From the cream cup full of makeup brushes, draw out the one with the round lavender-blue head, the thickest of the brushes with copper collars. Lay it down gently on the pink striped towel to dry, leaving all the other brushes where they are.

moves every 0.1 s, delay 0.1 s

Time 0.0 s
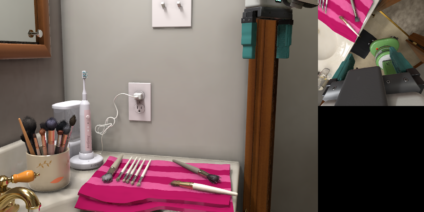C509 R562502441500600500586500551094e552470364

hold
R497501499
R492503498e505497494
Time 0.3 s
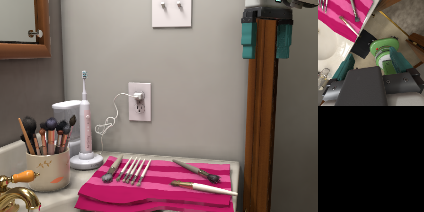C509 R561502441500600500586500551094e552470364

R487505496e508491490
R484507495e510487488
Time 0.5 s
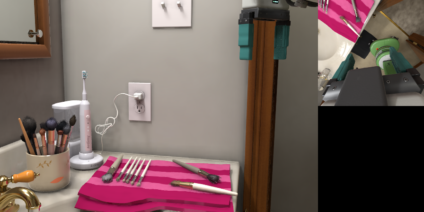C509 R559503441500600500586500551094e553470363

R482508495e510486489
R481508496500500500494e510483491
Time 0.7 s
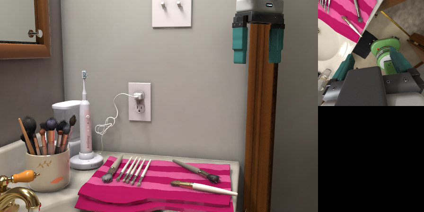C509 R555505440500600500586500551094e556465360

R479511496501500501500e509493491
R476509495503500502494
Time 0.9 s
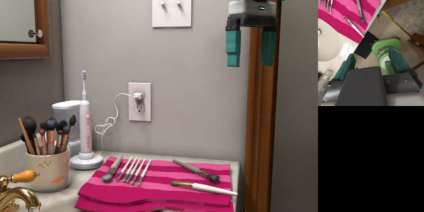C509 R552507439500600500586500551088e557464359

R474508495506499504500
R473511495507499505494
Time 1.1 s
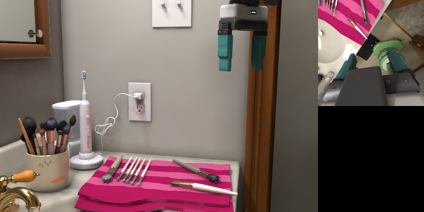C509 R545509438498600504586500551082e560467355

R472513494508499505500e515519487
R470513493508499505494
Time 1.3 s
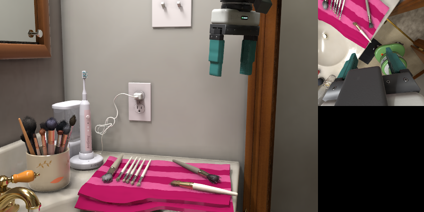C509 R539512436494599510585500552076e563471353

R469512491509499506500
R467511490510500507494
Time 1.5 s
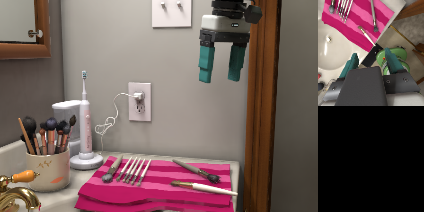C509 R534514435492599514585500552070e565474351

R465513490510499507500e519525491
R464513492510499507494
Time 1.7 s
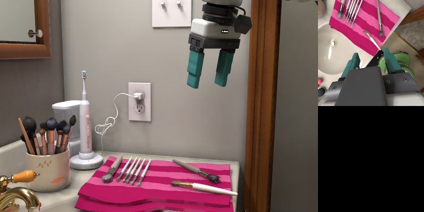C509 R526517433487597522585500552064e568479349

R464513493511499507500
R463515494511499507494
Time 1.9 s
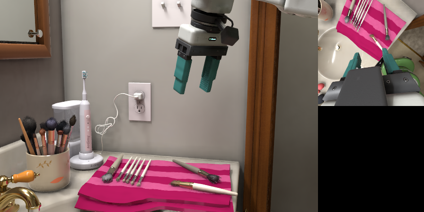C509 R517521431481593531585500553058e573488348

R463513495511499507500
R463512495512499508494e510526504
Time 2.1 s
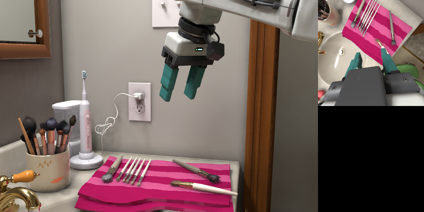C509 R509523430476589538584499554052e575494348

R463512494512498508500
R464512493512498508493
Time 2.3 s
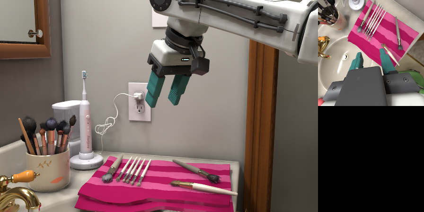C509 R501526428471584546584499555046e577499349

R464513493512499508500
R464513493512499508495
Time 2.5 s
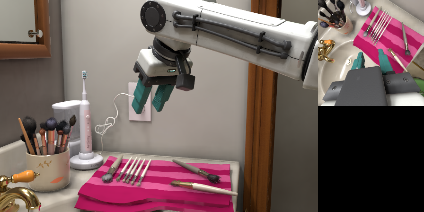C509 R493529427466578553583499555039e579506351

R465512494513499508500
R467510496513499508493e500524515
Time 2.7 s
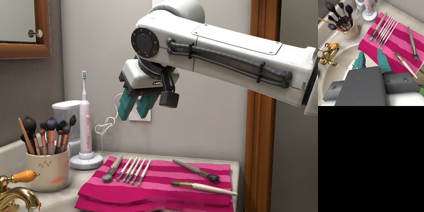C509 R485532425462571559583499555034e579512355

R469510497512499508500
R471509497512498508494
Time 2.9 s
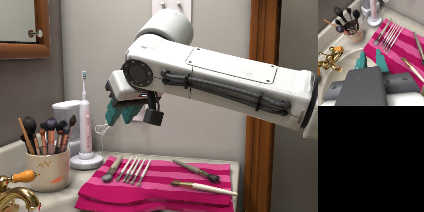C509 R479534424458563565583498556027e579516358

R473509499513498508500
R474508501513499508500
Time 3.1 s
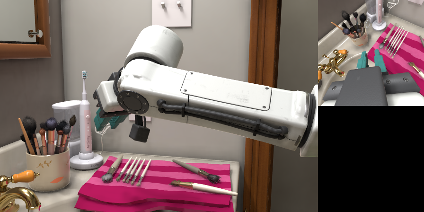C509 R473536424453554570582498557021e578522363

R475508502512499507500
R476508501511499507500
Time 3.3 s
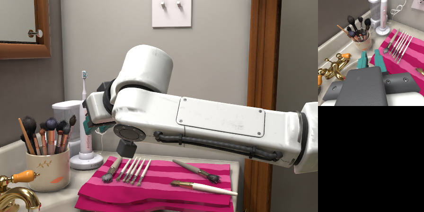C509 R467538424451545574582497557021e577526368

R478508502511498507500
R480508503511498507500
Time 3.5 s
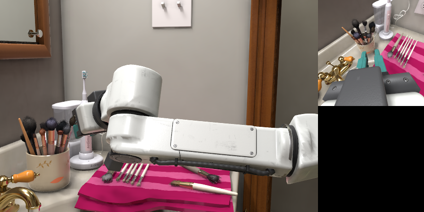C509 R462540424448537577582497557021e575529373

R482507503511499507500
R484507503511499507500
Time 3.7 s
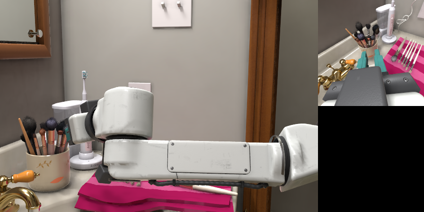C509 R458541425446528580582496557021e573531378

R486506504510498506500
R488505505509498506500
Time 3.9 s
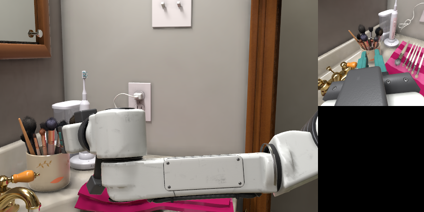C509 R455543426444519581582495558021e571533382

R490504506509499505500
R491504506508499505500
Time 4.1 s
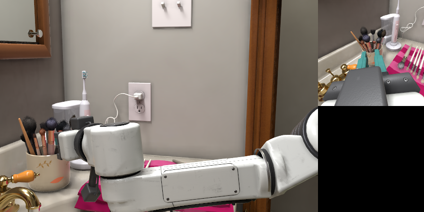C509 R453544427443511581582495558021e569534386

R493503506507499505500
R495503506507499504500
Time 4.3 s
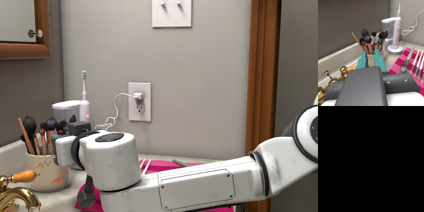C509 R451545428442505582581495558021e567534390

R496503506505499503500
R496503505
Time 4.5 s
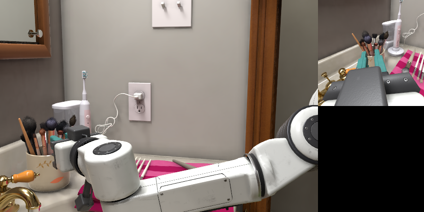C509 R451545429442500581581494558021e566535392

R497502503
hold
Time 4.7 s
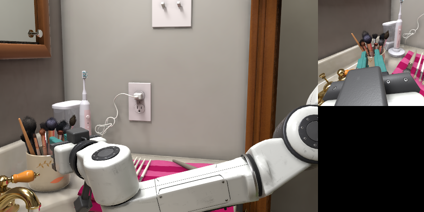C509 R450546430442500581581494558021e566534393

hold
R500500500
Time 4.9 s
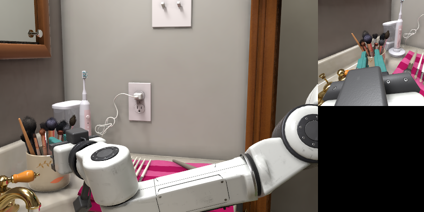C509 R450546430442500581581494558021e566534393

R497500503
R494500506
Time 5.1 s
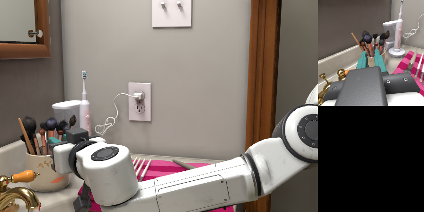C509 R449546431442500581581494558021e565534394

R492500509
R492501509
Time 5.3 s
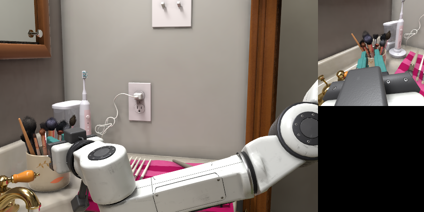C509 R448546432442500581581494558021e563533395

R494500508
R496500505
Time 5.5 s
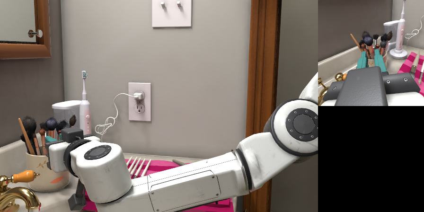C509 R446546434442500581581494558021e562532396

R498499503
hold
